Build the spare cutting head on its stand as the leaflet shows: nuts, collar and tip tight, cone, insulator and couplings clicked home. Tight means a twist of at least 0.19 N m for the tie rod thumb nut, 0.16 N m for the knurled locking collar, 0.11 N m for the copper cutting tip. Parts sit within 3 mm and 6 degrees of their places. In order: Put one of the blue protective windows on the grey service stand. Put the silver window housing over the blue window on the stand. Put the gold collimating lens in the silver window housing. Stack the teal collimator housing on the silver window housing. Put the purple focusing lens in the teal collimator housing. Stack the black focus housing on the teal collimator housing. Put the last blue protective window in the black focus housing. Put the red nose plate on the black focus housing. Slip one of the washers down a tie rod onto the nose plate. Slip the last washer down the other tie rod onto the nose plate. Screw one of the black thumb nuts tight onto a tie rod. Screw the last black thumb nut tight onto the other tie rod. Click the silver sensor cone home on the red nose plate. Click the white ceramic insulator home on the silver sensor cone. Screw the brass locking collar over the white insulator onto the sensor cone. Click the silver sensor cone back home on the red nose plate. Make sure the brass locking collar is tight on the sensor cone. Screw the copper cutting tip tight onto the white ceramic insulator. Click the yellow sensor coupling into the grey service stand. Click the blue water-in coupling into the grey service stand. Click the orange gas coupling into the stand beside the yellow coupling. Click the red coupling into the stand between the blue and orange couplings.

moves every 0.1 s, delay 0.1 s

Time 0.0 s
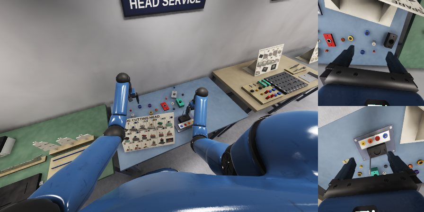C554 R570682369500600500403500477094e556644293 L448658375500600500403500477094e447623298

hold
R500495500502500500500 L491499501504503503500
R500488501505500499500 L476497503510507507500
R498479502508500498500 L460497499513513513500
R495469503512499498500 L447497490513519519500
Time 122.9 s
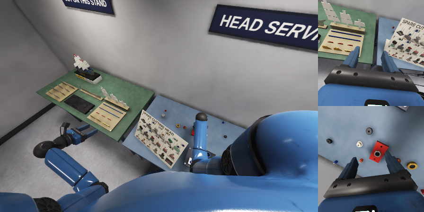C554 R588714346522597506402522500080e553651268 L392660326539558572588500452064e431651241

R499528516502526514500
R499525510499521511500
R499520505497514508500
R499514501497509505500
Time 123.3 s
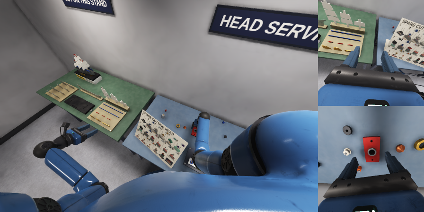C554 R587726352504600502407503536080e558649279 L392660326539558572588500452064e431651241

R499508500498505503500
R499503500
hold
R500501499500500500500
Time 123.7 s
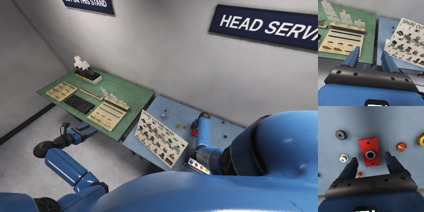C554 R587729353500600500409501542080e559648281 L392660326539558572588500452064e431651241

hold
R500500500
hold
hold
hold
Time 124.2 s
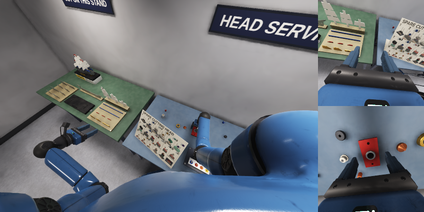C554 R587729352500600500409501542080e559648281 L392660326539558572588500452064e431651241

hold
L499500500
hold
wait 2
R501509500
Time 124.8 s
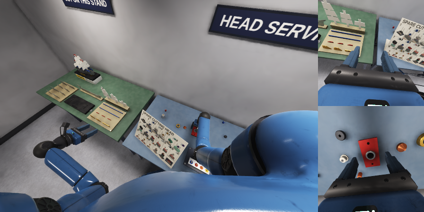C554 R587729352500600500409501542080e559648281 L392661326539558572588500452064e431651241

R501518499500501501500
R501519500
R501516501501500500460
R501511500501500500460
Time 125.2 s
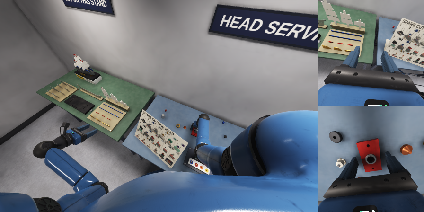C554 R588737352500600500410500543080e561647284 L392661326539558572588500452064e431651241

R500506500500500500460
R500502500
R500500500500500500460
R500500500501500500460
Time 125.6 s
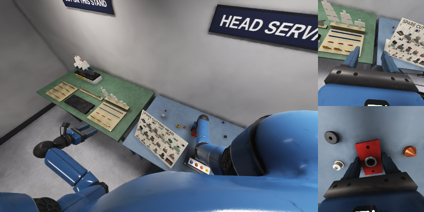C554 R588739352499600500410500543056e561647285 L392661326539558572588500452064e431651241

R500500500500500500490
R500500500500500500490
R500500500500500500490
hold
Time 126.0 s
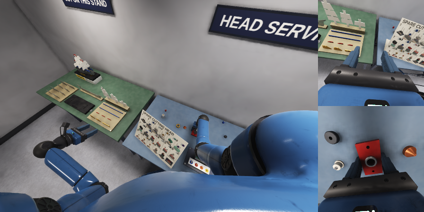C554 R588739352500600500410500543056e561647285 L392661326539558572588500452064e431651241

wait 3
R500494500
R500487500
R498478500500502500500
R494470501500506500500
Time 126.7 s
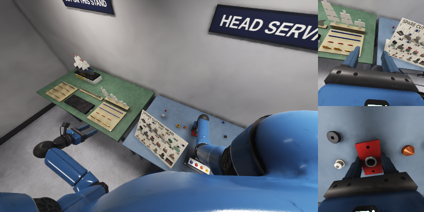C554 R587735352500600500410500543056e560648282 L392661326539558572588500452064e431651241

R486461504500510500500
R478455507500514500500
R471454509500518500500
R467455510500519500500
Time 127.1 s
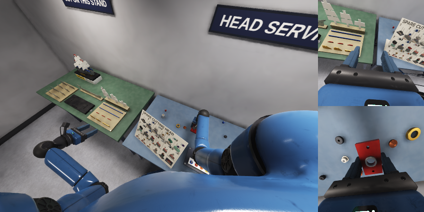C554 R580717355500600500419500559056e556649279 L392660326539558572588500452064e431651241

R466459510500518500500
R467464510500516500500
R471472510500513501500
R475481508500509501500
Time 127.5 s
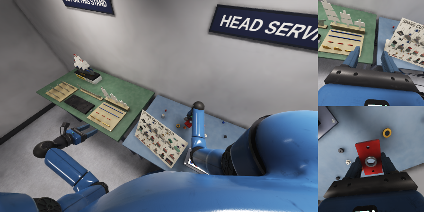C554 R566700359501600501437500578056e553649280 L392661326539558572588500452064e431651241

R482493506500505500500
R490502504500503500500
R496504501
R499502500
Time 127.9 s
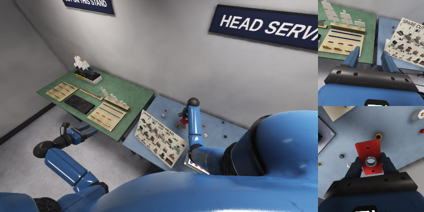C554 R559698361501600500443500582056e552648282 L392661326539558572588500452064e431651241

hold
hold
hold
B499499500
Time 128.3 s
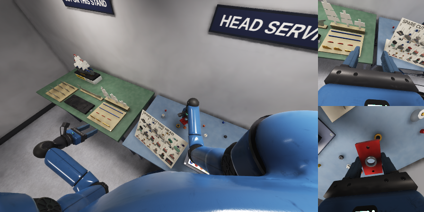C554 R559699361500600501443500582056e552648282 L392661326539558572588500452064e431651241

B497496499
B494492498
B491488497
B488484496
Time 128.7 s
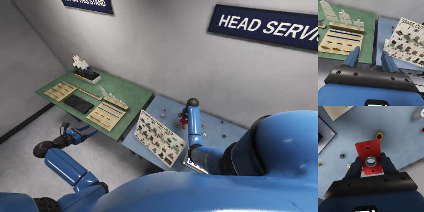C554 R560698361501600500443500582056e553648281 L392661326540558572588499452064e432651240

R502499499 B485480495
B482476495
B479473494
B477470493
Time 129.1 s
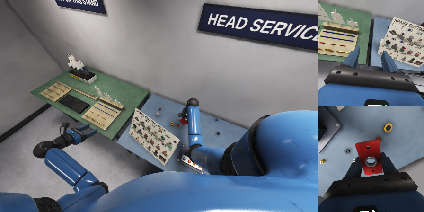C554 R559699361501600501443500582056e552648282 L392661326540558572588500452064e432651240

B475468492
B473465491
B471462491
B470460491
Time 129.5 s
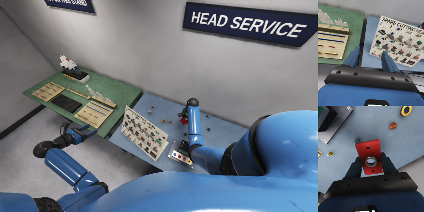C554 R559698361501600501443500582056e552648282 L392661326540558572588500452064e432651241

B469460490
B468459489
B468458490
B468458490
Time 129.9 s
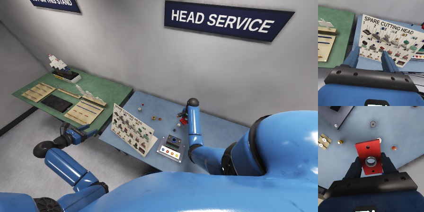C554 R559699361500600501443500582056e552648282 L392661326539558572588500452064e431651241

B468458490
B468459490
B469460490
B471462490
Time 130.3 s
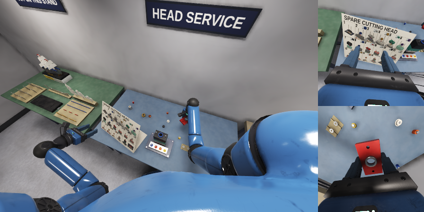C554 R559699361500600501443500582056e551648282 L391660326539558572588500452064e431651241

B472463491
B473465492
B475468492
B478471493
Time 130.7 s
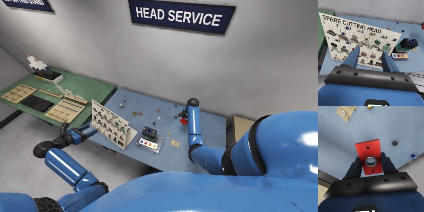C554 R559699361500600501443500582056e551648282 L391660326539558572588500452064e431651241

B481474494
B483477495
B485481495
B488485496
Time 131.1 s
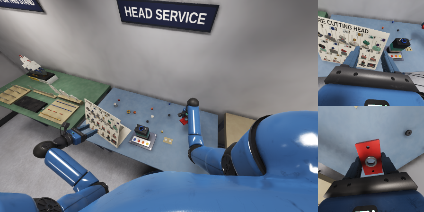C554 R559699361500600501443500582056e551648282 L391660326539558572588500452064e431651241

B492489497
B495493498
hold
hold
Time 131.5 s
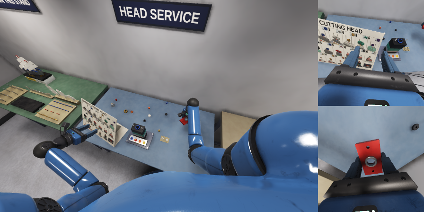C553 R559699362500600501443500582056e551648282 L391660326539558572588500452064e430651241

hold
hold
hold
hold
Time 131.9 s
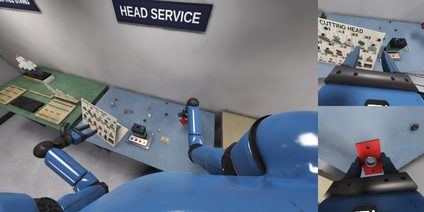C554 R559699361501600501443500582056e552648282 L392661326539558572588500452064e432651241

hold
hold
hold
R496492502500501500500
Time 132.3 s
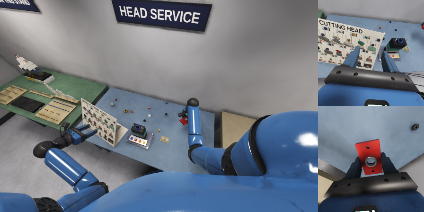C554 R559699361500600501443500582056e552648282 L392660326539558572588500452064e431651241

R492485505500503500500
R484481510500505500500
R474480514500507500500
R462479518500510500500
